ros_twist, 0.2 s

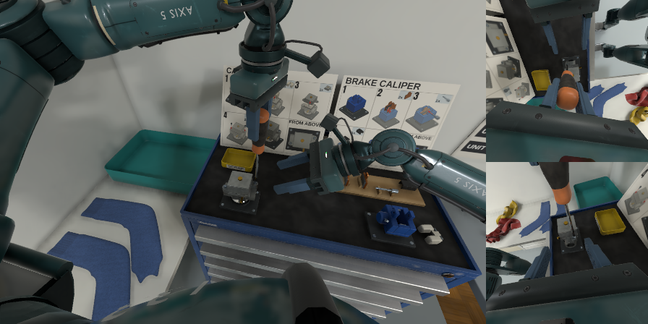R 432 13 127, -3 83 -55, 100 4 0, 66. L 442 75 238, 3 -1 -100, -94 33 -3, 29. Base. Head 15 44. Camera 109 21 473, 69 18 -70, 25 -97 0

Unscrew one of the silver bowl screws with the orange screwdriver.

right_twist: {linear: {x: 0.000, y: 0.000, z: 0.000}, angular: {x: 0.00, y: 0.00, z: 0.00}}
right_gripper: {position: 0.066}
left_twist: {linear: {x: 0.007, y: 0.002, z: 0.004}, angular: {x: 0.01, y: 0.03, z: -2.23}}
left_gripper: {position: 0.000}
cmd_vel: {linear: {x: 0.000, y: 0.000}, angular: {z: 0.00}}
head: {pan: 0.00, tilt: 0.00}
